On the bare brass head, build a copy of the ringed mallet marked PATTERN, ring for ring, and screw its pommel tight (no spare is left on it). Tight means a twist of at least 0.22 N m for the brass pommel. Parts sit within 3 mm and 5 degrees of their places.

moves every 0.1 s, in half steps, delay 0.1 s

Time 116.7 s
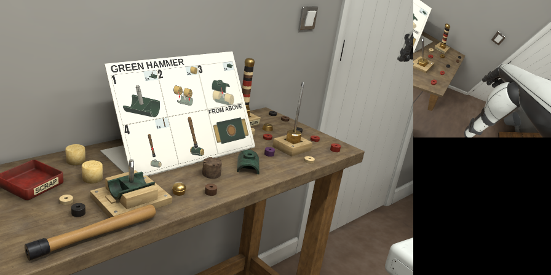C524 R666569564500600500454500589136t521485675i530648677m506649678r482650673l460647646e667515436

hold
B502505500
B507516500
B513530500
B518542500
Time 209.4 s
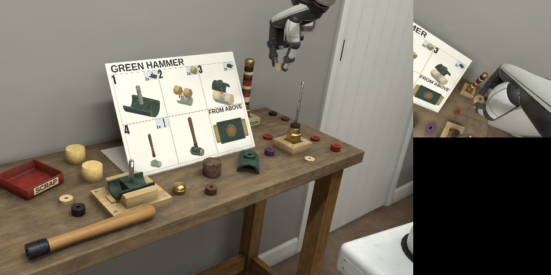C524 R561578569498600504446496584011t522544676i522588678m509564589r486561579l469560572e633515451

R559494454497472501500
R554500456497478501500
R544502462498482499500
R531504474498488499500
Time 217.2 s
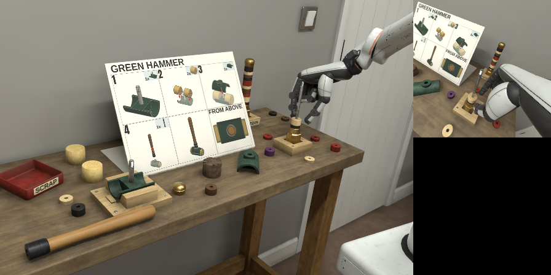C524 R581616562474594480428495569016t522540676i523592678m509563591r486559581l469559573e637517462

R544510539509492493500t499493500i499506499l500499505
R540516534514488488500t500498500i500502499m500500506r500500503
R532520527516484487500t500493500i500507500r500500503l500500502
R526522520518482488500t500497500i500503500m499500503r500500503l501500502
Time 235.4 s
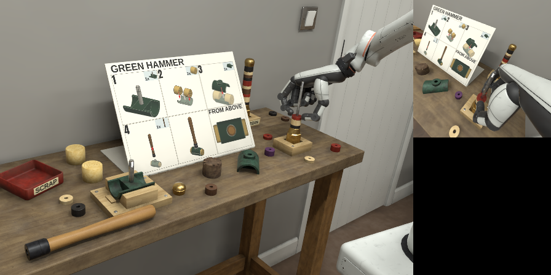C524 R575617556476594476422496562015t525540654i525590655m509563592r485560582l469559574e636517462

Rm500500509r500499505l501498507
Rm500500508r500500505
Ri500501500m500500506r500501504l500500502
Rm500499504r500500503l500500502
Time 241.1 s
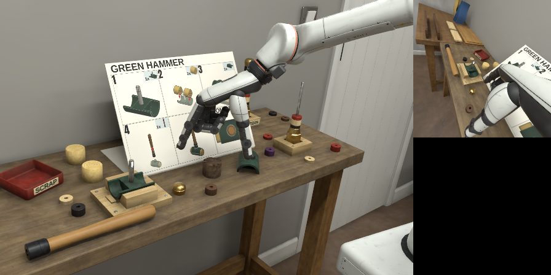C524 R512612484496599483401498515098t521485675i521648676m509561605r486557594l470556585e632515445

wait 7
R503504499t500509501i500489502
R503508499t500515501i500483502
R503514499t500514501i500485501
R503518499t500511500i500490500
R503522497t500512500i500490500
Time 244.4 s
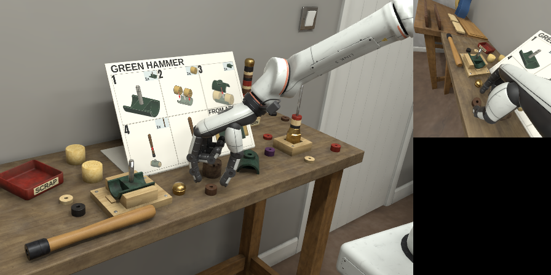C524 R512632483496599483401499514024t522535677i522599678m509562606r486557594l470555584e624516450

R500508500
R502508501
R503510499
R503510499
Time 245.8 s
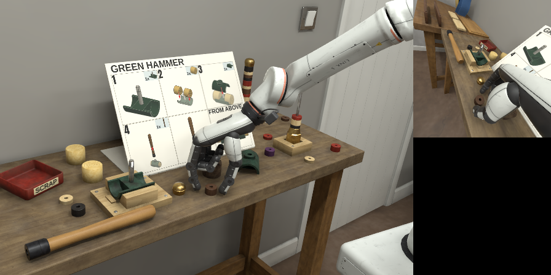C524 R511637483496599483401499514024t521535677i522599678m509562606r486557594l470555584e621517451

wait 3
Rt500501500i500498500
Rt500505500i500495500
hold
R503498499t499504500i499495500
Rt500504500i500495500
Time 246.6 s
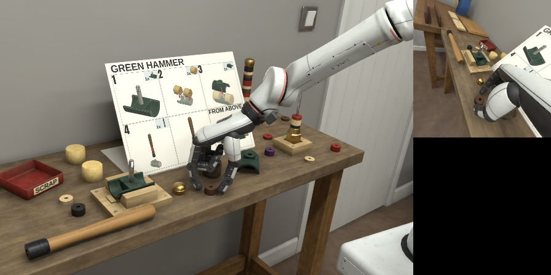C524 R511637483496599483401498514018t522539677i522594678m509562606r486557594l470555584e621517451

Rt500504500i500494500
Rt500504500i500494500
Rt500501500i500497500
Rt500503499i500496498m500500499r500500499
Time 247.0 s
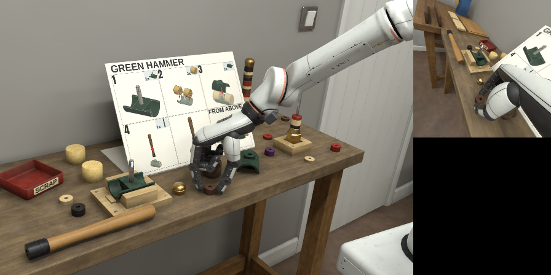C524 R511637483496599483401498514012t521542677i522589679m509562606r486557594l470555584e621517451

Rt500507498i501493497m500500496r500500496l501501497
Rt500510497i501491497m500499495l501501496
Rm500500495r500500496
Rt501509498m500500495r500500496l501501497
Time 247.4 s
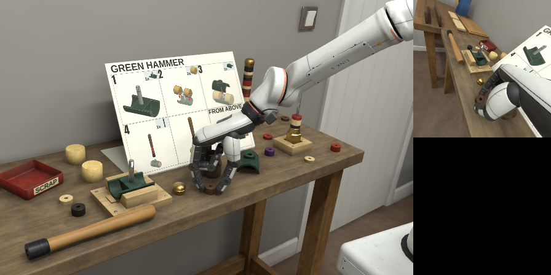C524 R511637483496599483401498514010t521543676i522588678m509562601r486557590l470556581e621517451

Rm500500496r500500496l501501497
Rm500500496r500501496l500501497
Rm500500496r500501496l500500497
R502486501m500500496r500501496l500501497
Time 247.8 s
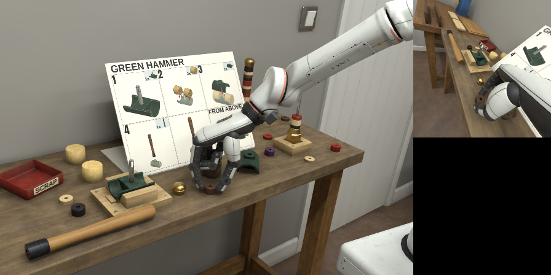C524 R511637483496599483401498514010t522543676i522588678m509562596r486558585l470558577e621517451

R502470501t500509498m500500496r500501496l500501497
R504450502m500501496l500501497
R506436502m500501497r499502498l500501498
R511420509500502500500
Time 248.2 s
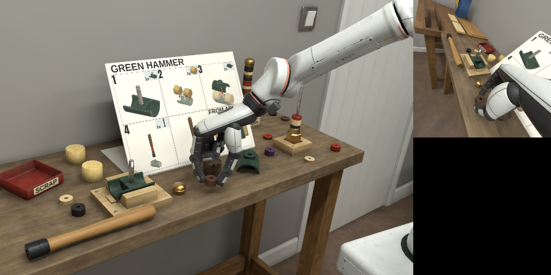C524 R512629483496599483401498514011t522543676i522588678m509563591r486559581l469559573e624516450

R518414514500504500500
R524414519500506500500m500501499r500502499
R529416523499506497500
R537422531499508497500
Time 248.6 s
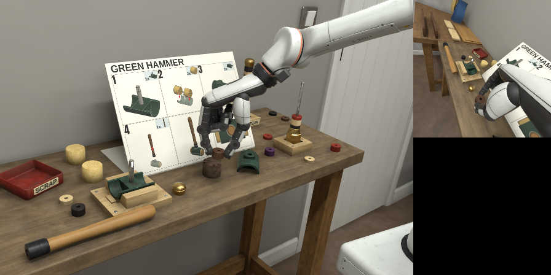C524 R515611486494599484402497517011t521543676i522588678m509564589r486561580l469559573e633515445

R543430538499510497500
R549438547501510498500
R551444553500510500500
R554450558498512499500
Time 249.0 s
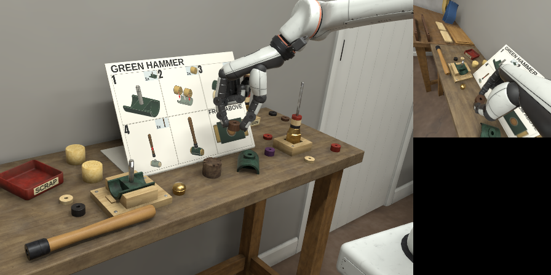C524 R524597495493599484403497525011t521543676i522588678m509564589r486561580l469559572e641514440

R556456561499512497500
R558462562502512496500
R558466562501512498500
R559468565499512497500
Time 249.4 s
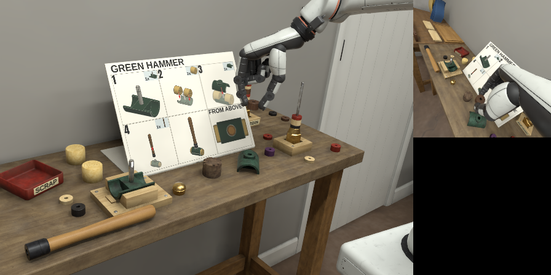C524 R536588508492598485406497534011t521543676i522588678m509564589r486561580l469559572e644515436

R560470567499512497500
R559478566501512498500
R558482568501512498500
R558486568501512498500
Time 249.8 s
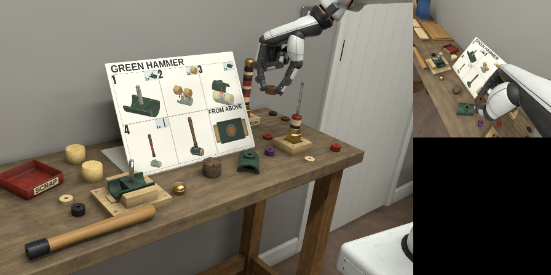C524 R549582522490598485410497543011t521543676i522588678m509564589r486561580l469559572e643515435

R560488569501514498500
R561494570501514498500
R561498572502514496500
R558502573500512496500
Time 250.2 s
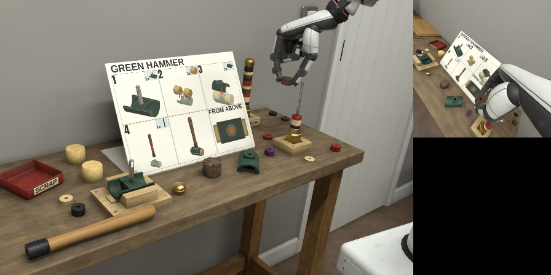C524 R561580537489598486414498552011t521543676i522588678m509564589r486561580l469559572e641514438

R554502571500512496500
R548504566500512496500
R540504554499510497500
R529504539501506498500
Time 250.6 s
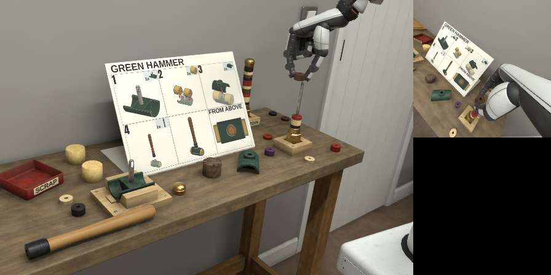C524 R572580552490598486419500559011t521543676i522588678m509564589r486561580l469559572e638515446

R518502523501504498500
R510500511
hold
R501500498503500499500
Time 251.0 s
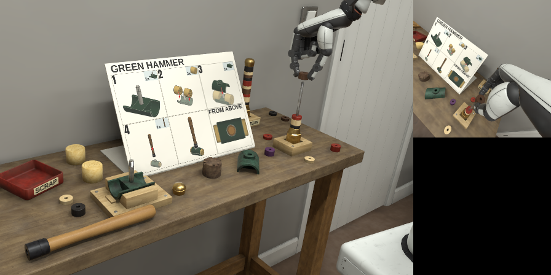C524 R576581557490598485421501561011t521543676i522588678m509564589r486561580l469559572e637515450

hold
hold
R501500498
R502500496
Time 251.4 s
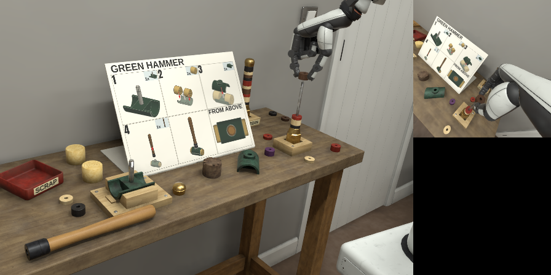C524 R576581557491599486421501561011t521543676i522588678m509564589r486561580l469559572e637515449

R502502496
R502502496
R501502498
R501502498
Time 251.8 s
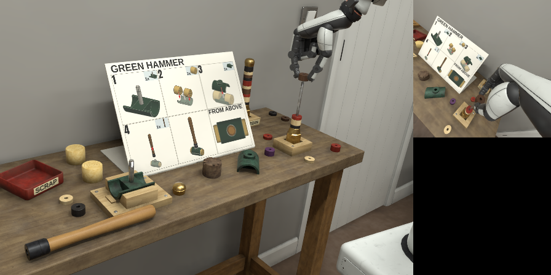C524 R576582556490599486421501561011t521543676i522588678m509564589r486561580l469559572e637515449

hold
hold
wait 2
R501502498
hold
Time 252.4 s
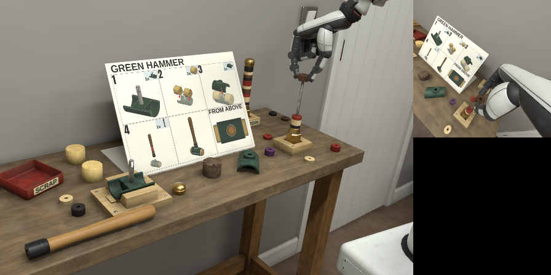C524 R576582556491599486421501561011t521543676i522588678m509564589r486561580l469559572e637515449

R501504498
R503504499
R503504499
R503502499
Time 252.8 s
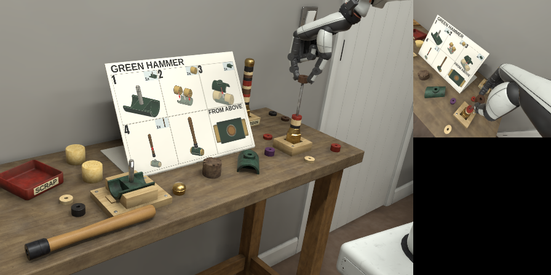C524 R576583556491599486421501561011t521543676i522588678m509564589r486561580l469559572e637515449

R501504498
R501506498
R501508498
R501510498
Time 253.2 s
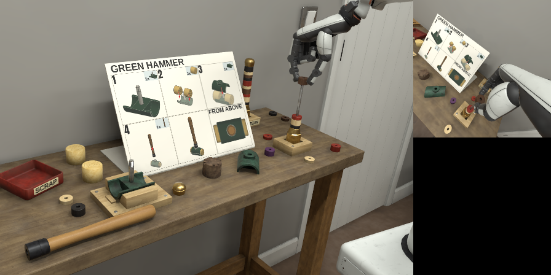C524 R576585556491599486421501561011t521543676i522588678m509564589r486561580l469559572e637515449

R500510500
R500510500
R503510499
R503510499
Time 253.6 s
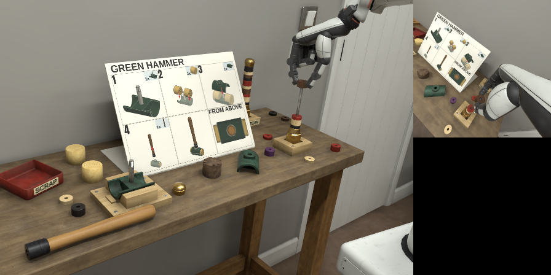C524 R575587556491599486421501561011t521543676i522588678m509564589r486561580l469559572e637515449

R503508499
R501504498
hold
hold
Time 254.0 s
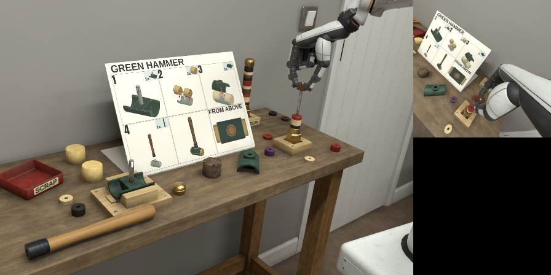C524 R576589556491599486421501561011t521543676i522588678m509564589r486561580l469559572e637515449

R503508499
R503518499497500501500
R503522499
R502522501
R503520499499500502500
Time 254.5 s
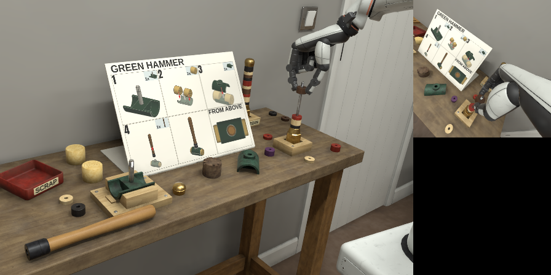C524 R576592556490598485421501561011t521544676i522588678m509564589r486561580l469559572e637515450

R503520499
R503520499499500502500
R503522499497500501500
R502522501
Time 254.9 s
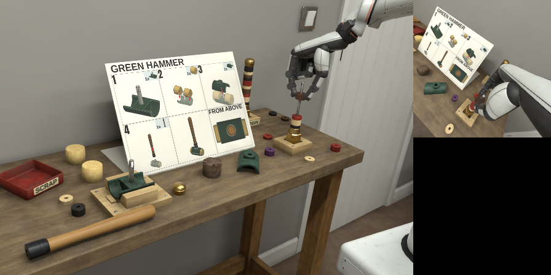C524 R576597556489598484421501561011t521544676i522588678m509564589r486561580l469559572e637515452

R500522500
R501520498
R503520499
R503520499
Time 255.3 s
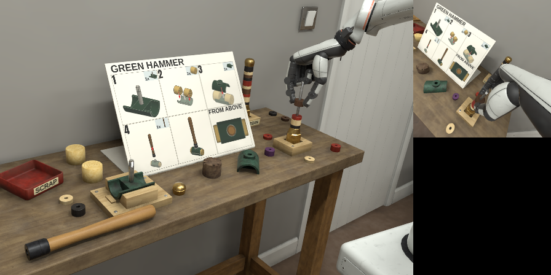C524 R576602556489598483421502561011t521544676i522588678m509564589r486561580l469559572e636515453

R501520498
R501520498
R501520498
R503516499
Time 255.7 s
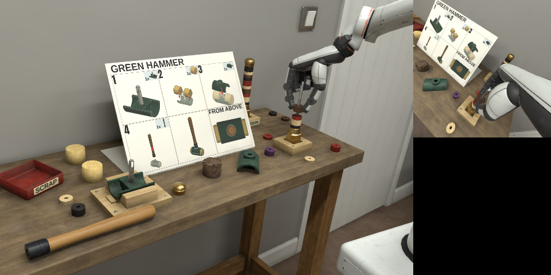C524 R576607556489598483421502561011t521544676i522588678m509564589r486561580l469559572e636515454

R501510498
R501504498
hold
R503500499
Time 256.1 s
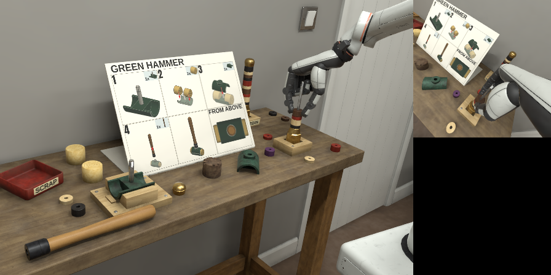C524 R576609556489598483421501561011t521544676i522588678m509564589r486561580l469559572e636516455

hold
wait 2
Rt500505499i501496499
Rt500499500i500499500
Ri500501500
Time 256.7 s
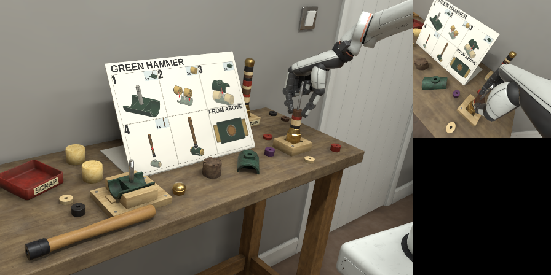C524 R576610556489598483421501561011t521543676i522588678m509564589r486561580l469559572e636516455

Rt500498500i500501500
Rt500498500i500502500
Rt500497500i500503500
Rt500493500i499509500m500498506r500497504l501497503
Rm500499505r500496505l501496505
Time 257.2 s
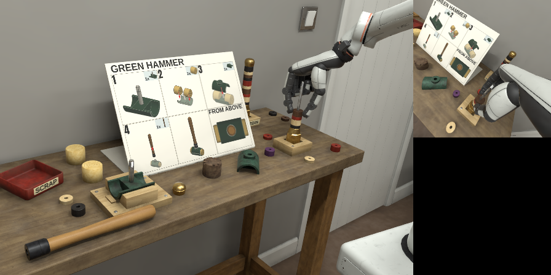C524 R576610556489598483421501561017t521539676i522592678m509564589r486561580l469559573e636516455

Rm500499510r500498509l501498507
Rt500498500r500499507l500499505
Rm499501506r500500506
Rm499500503l500500502
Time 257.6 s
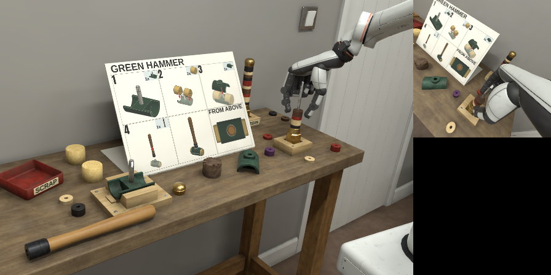C524 R576610556489598483421501561025t521534676i521600678m509562600r486557590l469556580e636516455

Rm500500503r500500503l501500502
Rm500500503l501500503
R505498504502504501500m500500503
R514496513504508502500l500500502
R525494522507514503500t500499500i500501500
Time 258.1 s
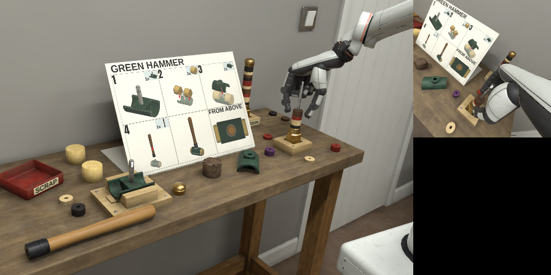C524 R576610557489598484421501562026t521534676i521600678m509562604r486557593l470555583e636516455

R535494530510520502500m500500501
R535494526511524500500t500498500i500501500
R529496514507530499500i500501500
R524498504504534495500t501498500i500501500
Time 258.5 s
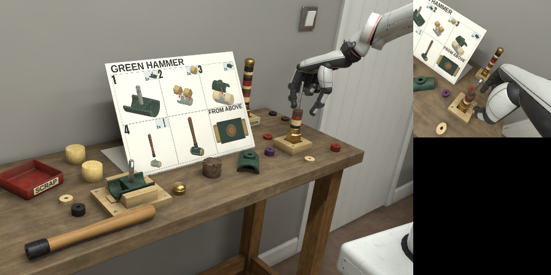C524 R582609563486599491431496572027t521533676i521601678m509562605r486557593l470555585e637515452

R522500494502534494500i500501500
R521500487502534494500t500498500i500502500
R520500485502534494500
R519502480503534493500t500498500i500502500
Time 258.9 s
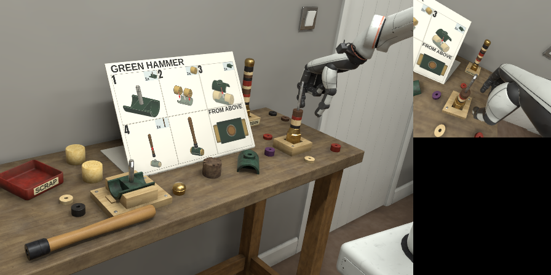C524 R587609563486599496451496587030t522531676i522603678m509562605r486557593l470555585e639514443

R518502477503534493500t500498500
R517502477502534494500t500498500i500502500
R514502478502532494500
R512504477501532494500t500497500i500503500
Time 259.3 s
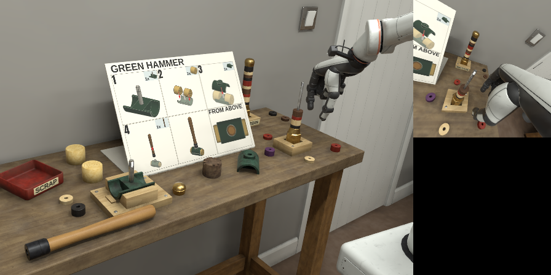C524 R591610558489599501475496597034t521528676i522605678m509562605r486557593l470555585e641515434

R508506475501534494500
R507506475501534492500t500495500i500504500
R504508469499534491500
R499510467499534493500t500496500i499503500
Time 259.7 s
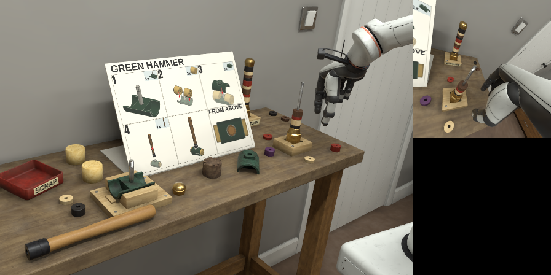C524 R594611553493600504500496600039t521525676i522608678m509562605r486557593l470555585e645515429

R495514465499534493500t500497500i499503500
R493518466497532492500t500496500i500504500
R489522465496534494500t500496500i500504500
R485526465498534495500
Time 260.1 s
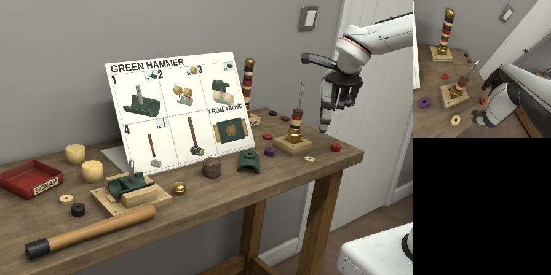C524 R593614546499600505526496597045t521520676i521613678m509562605r486557593l470555585e647515431

R479530467497534497500t500493500i500507500
R476536470497532497500t500496500i500503500
R476538475498528499500t500493500i500507500
R478534480498520499500t500497500i500503500
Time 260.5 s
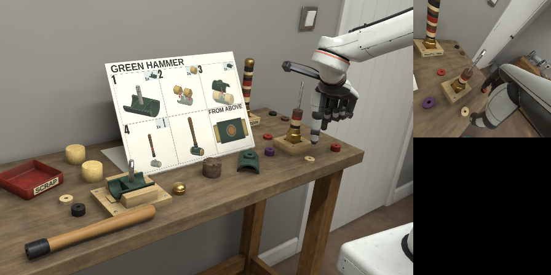C524 R589620539502600504549495587055t521514676i521619678m509562605r486557593l470555585e642514438

R485524485498514499500t500493500i500507500
R491514492t500494500i500505500
R497506497497502501500
hold
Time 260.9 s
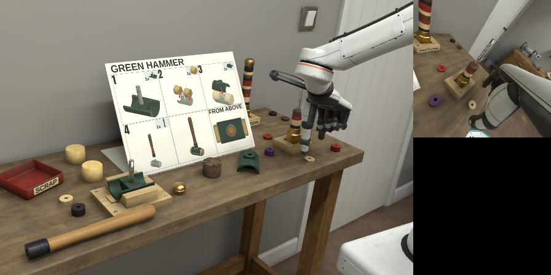C524 R585626536503600504559495581065t521507676i521626678m509562605r486557593l470555585e637514443

hold
R503498499500500500500
Ri500501500
Rt500495501i500506500
R500500500t500488501i500514500
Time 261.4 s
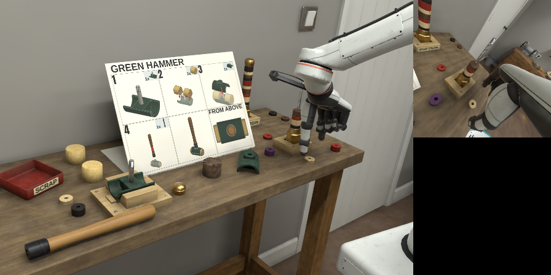C524 R585626536503600503559496581068t521505677i521628678m509562605r486557593l470555585e637514443

Rt500484499i500517498
Rt501486498i501513498
hold
Rt500496499
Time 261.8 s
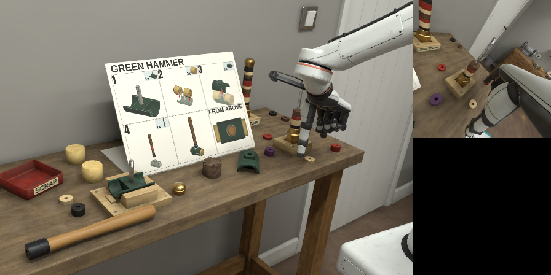C524 R585626536503600503559496581097t521486676i521647676m509562605r486557593l470555585e636514443

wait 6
R502502501t500505502i500494502
R500506500t500511502i500487502
R501510498t500512501i500483501
R503514499t500511501
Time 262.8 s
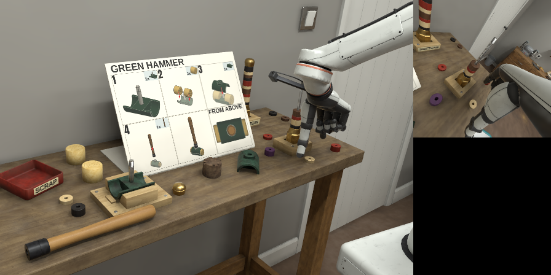C524 R585627536503600503559496581091t521489676i522641678m509562605r486557593l470555585e636514444

R502516501t500507500i500491500
R502518501t500502498i500489500
R502518501t500502498i500488500
R503518499t500508499i500489499
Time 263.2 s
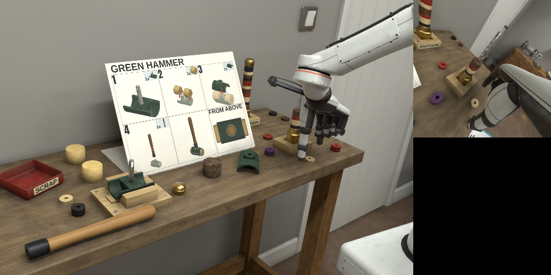C524 R585630536503600503559496581071t522501677i522624678m509562605r486557593l470555585e635515445

R500518500t500512500i500488490
R500518500t499512500i500488484
R502518501t500512500i502489482
R503516499t500510496i502492489
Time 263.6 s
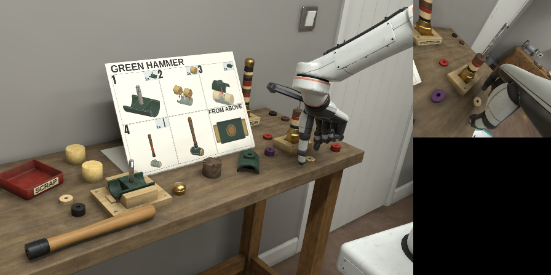C524 R585635536503600503559496581050t521512677i522606668m509562605r486557593l470555585e632515447

R502514501t500510489i501497495
R500512500t501511481i500498499
R502508501t502510483
R503504499t500506496i500498500
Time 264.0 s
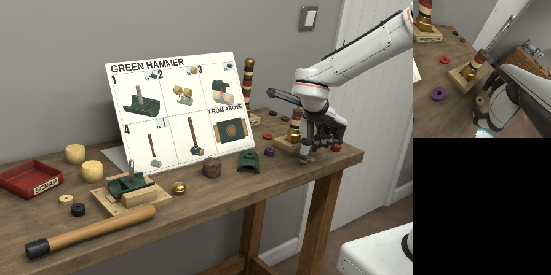C524 R585638536503600503559496581031t522528665i524599656m509562605r486557593l470555585e631515448

Rt499500505i501496499m500500498r500500498l500500498
R500500500t500501497i500499500m499500500r500500501l501500500
Rt501502494i500501500m500500501r500500501l500500501
Rl500500501
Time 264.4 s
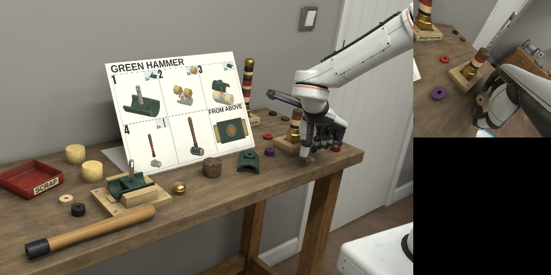C524 R585639536503600503559496581024t523533660i524595656m509562604r486557593l470555584e631515449

R503498499500498500500t500499499
R504502500t501501500
R506506501
R504508500t500502500
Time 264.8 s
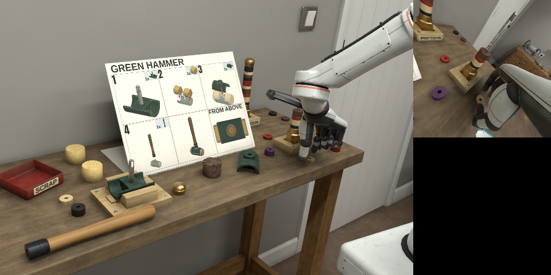C524 R585639536503600503558496581024t523534655i524597656m509562606r486557594l470555585e631515449

R504508500
R503510499
R503510499
R503506499
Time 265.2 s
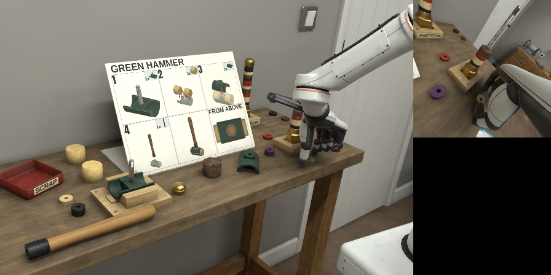C524 R586641536503600503558496581022t524536655i524597656m509562606r486557594l470555585e630515449

R503504499
R500504500
R500504500
R500504500
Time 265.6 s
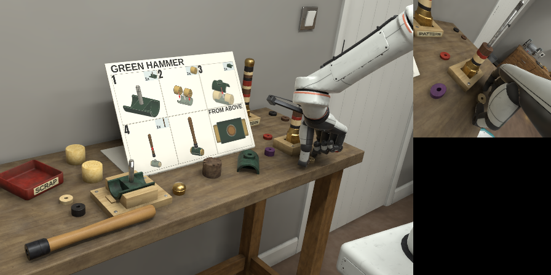C524 R586643536503600503558496581022t524536655i524597656m509562606r486557594l470555585e629515450

hold
R502498501t501499500
hold
hold
hold
